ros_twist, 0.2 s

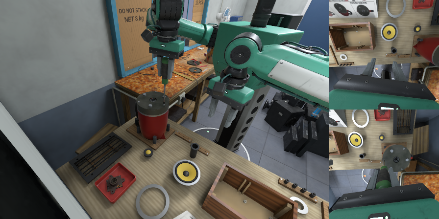R 584 55 367, 1 0 -100, 54 -84 1, 29. L 505 284 297, 0 0 -100, 20 -98 0, 50. Base. Camera 837 516 602, -39 -69 -61, -88 46 4

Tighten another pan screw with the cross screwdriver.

right_twist: {linear: {x: 0.003, y: -0.003, z: -0.003}, angular: {x: 0.01, y: 0.00, z: -0.95}}
right_gripper: {position: 0.000}
left_twist: {linear: {x: 0.000, y: 0.000, z: 0.000}, angular: {x: 0.00, y: 0.00, z: 0.00}}
left_gripper: {position: 0.050}
cmd_vel: {linear: {x: 0.000, y: 0.000}, angular: {z: 0.00}}
